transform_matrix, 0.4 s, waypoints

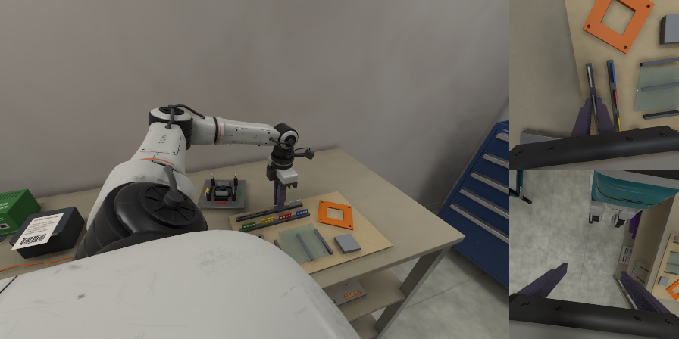R 371 -104 1205, 0 0 -100, 0 100 0, 128. L 371 579 884, 0 0 -100, -4 -100 0, 13. Base. Head 70 33. Camera 101 84 1393, 29 79 -54, 94 -34 0
right matrix: -1.000 0.001 0.001 0.371 0.001 1.000 0.002 -0.104 -0.001 0.002 -1.000 1.205; gripper: 0.128
left matrix: 0.999 -0.037 -0.002 0.371 -0.037 -0.999 -0.004 0.579 -0.002 0.005 -1.000 0.884; gripper: 0.013
base: 0.000 0.000 0.000
head: 1.220 0.574

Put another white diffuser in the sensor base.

left matrix: 0.999 -0.037 0.002 0.371 -0.037 -0.999 0.004 0.579 0.001 -0.004 -1.000 0.884; gripper: 0.000
head: 1.219 0.575
